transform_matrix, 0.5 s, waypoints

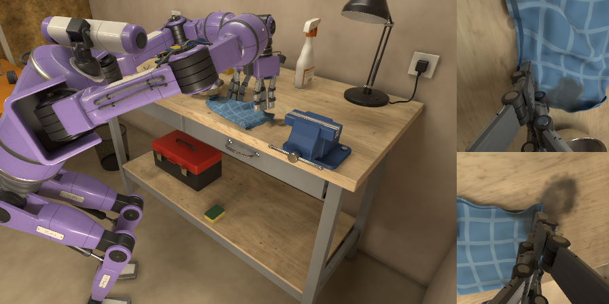R 692 29 958, 8 -10 -99, 31 -94 12, 0. L 608 208 918, -23 -22 -95, -65 -69 31, 0. Camera 517 -917 1397, 5 83 -55, 100 -6 0
right matrix: 0.949 0.305 0.083 0.692 0.312 -0.945 -0.099 0.029 0.048 0.120 -0.992 0.958; gripper: 0.000
left matrix: 0.722 -0.654 -0.225 0.608 -0.691 -0.690 -0.215 0.208 -0.015 0.311 -0.950 0.918; gripper: 0.000

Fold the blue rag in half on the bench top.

right matrix: 0.857 0.510 0.072 0.688 0.515 -0.848 -0.122 0.029 -0.001 0.142 -0.990 0.929
left matrix: 0.729 -0.647 -0.224 0.607 -0.685 -0.695 -0.221 0.207 -0.013 0.314 -0.949 0.914
